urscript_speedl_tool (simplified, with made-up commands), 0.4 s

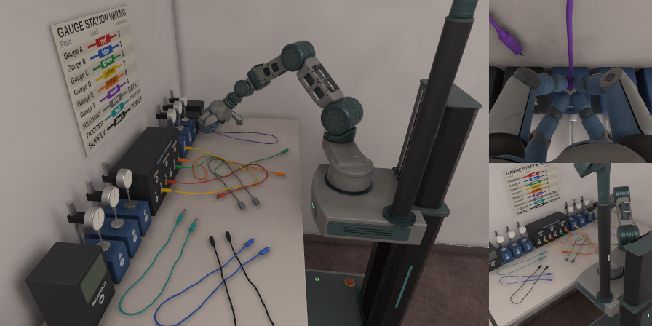R -181 644 1371, -70 72 7, -57 -49 -65, 12, tips 0 -19 156, 18 0 156, 0 12 154, -13 0 154. Base. Camera 1566, 0 52 85, 100 0 0

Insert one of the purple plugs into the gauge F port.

speedl(in_tool([-0.016, 0.011, 0.013, 0.07, 0.06, 0.00]), a=5)
rq_move(242)
set_thumb([0.000, 0.000, 0.000])
set_index([0.000, 0.000, 0.000])
set_middle([0.000, 0.000, 0.000])
set_ring([0.000, 0.000, 0.000])
set_base([0.000, 0.000, 0.000])
